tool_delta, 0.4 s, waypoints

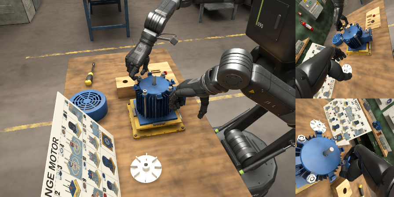R -45 512 755, -10 99 8, -60 0 -80, 11, tips 18 28 106, 18 65 108, 7 44 74, -10 40 66, -21 39 59. L 123 459 502, 0 100 0, 73 0 -69, 59, tips 15 -10 125, 21 -84 126, 4 -84 125, -13 -85 122, -28 -87 109. Base. Camera 702, -1 64 77, 100 1 0

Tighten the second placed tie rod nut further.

R500501501495500467499t500500501i499500500m500500499r500500499l500500500 L500500500500500500501t500500500m500500500r500500500 B500500500
